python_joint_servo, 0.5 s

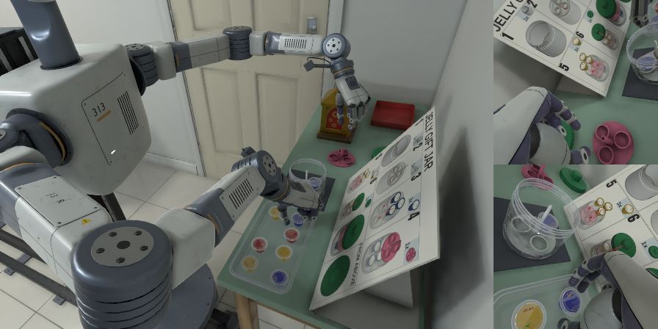R joints 89 28 -106 106 -131 52 -116, 540 -1 35, 2 1 -100, 85 53 2, 43, tips 15 17 124, 24 76 125, 6 75 125, -10 40 66, -21 39 59. L joints 85 52 -84 69 112 -63 -45, 654 311 123, 0 -1 -100, -56 83 -1, 13, tips 15 -27 124, 15 -66 125, 7 -44 74, -10 -40 66, -21 -39 60. Torso joints 608. Base. Camera 568 -510 602, -22 76 -61, 97 22 -8
right.servo_j([1.550, 0.491, -1.852, 1.854, -2.283, 0.907, -2.031])
right.gripper.move(0.043)
right.move_thumb(0.015, 0.017, 0.124)
right.move_index(0.024, 0.076, 0.125)
right.move_middle(0.006, 0.075, 0.125)
right.move_ring(-0.010, 0.040, 0.066)
right.move_little(-0.021, 0.039, 0.059)
left.servo_j([1.490, 0.907, -1.469, 1.200, 1.960, -1.097, -0.792])
left.gripper.move(0.013)
left.move_thumb(0.015, -0.027, 0.124)
left.move_index(0.015, -0.066, 0.125)
left.move_middle(0.007, -0.044, 0.074)
left.move_ring(-0.010, -0.040, 0.066)
left.move_little(-0.021, -0.039, 0.060)
torso.move(0.608)
base.move(0.000, 0.000, 0.000)

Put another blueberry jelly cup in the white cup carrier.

right.gripper.move(0.031)
right.move_thumb(0.015, 0.026, 0.124)
right.move_index(0.024, 0.070, 0.125)
right.move_middle(0.006, 0.069, 0.125)
right.move_ring(-0.010, 0.040, 0.063)
right.move_little(-0.021, 0.039, 0.057)
left.move_index(0.016, -0.066, 0.125)
left.move_middle(0.007, -0.044, 0.073)
left.move_ring(-0.010, -0.041, 0.066)
